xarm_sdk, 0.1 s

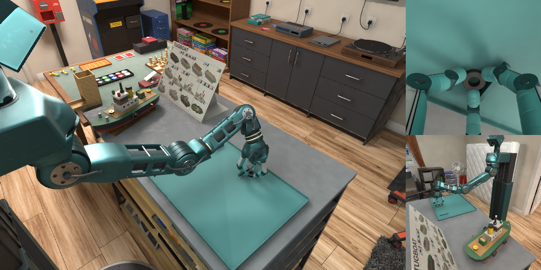R 630 -144 860, 0 0 -100, 3 100 0, 25, tips 0 -20 152, 18 11 152, -19 11 152. Base. Camera 42 -527 1586, 52 58 -63, 75 -67 0
arm.set_servo_cartesian([629.9, -144.4, 859.6, -180.0, -0.1, 178.4])
arm.set_gripper_position(146)
arm.move_thumb(0.0, -19.9, 151.7)
arm.move_index(18.3, 10.6, 152.1)
arm.move_middle(-19.0, 11.0, 151.9)
base.move(0.0, 0.0, 0.0)

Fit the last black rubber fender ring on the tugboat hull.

arm.set_servo_cartesian([629.5, -143.6, 887.3, -180.3, 1.8, 179.9])
arm.set_gripper_position(63)
arm.move_thumb(0.0, -8.0, 146.2)
arm.move_index(1.4, 1.2, 143.6)
arm.move_middle(-2.1, 1.6, 143.5)
base.move(-0.1, 0.0, 0.0)
